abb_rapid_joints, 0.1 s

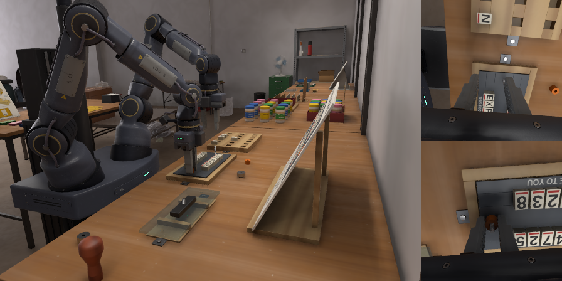R joints -27 37 4 105 -25 52 49, 399 -19 35, 0 0 -100, 0 100 0, 17. L joints 12 9 22 114 -26 63 -68, 372 216 112, 0 0 -100, 100 -2 0, 36. Torso joints 415. Base. Camera 798 -828 361, -37 89 -26, 93 37 -4
T_ROB_R: MoveAbsJ [-27.5,36.8,4.4,105.3,-25.3,51.5,49.4], vmax, fine, tool0;
T_ROB_R: g_MoveTo 16.9;
T_ROB_L: MoveAbsJ [11.7,9.5,22.0,114.1,-26.2,63.3,-67.7], vmax, fine, tool0;
T_ROB_L: g_MoveTo 35.9;
Set_torso [415.4];
Set_base [0.0,0.0,0.0];

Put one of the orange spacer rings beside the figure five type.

T_ROB_R: MoveAbsJ [-27.5,37.3,4.3,105.4,-25.4,51.1,49.6], vmax, fine, tool0;
T_ROB_R: g_MoveTo 28.9;
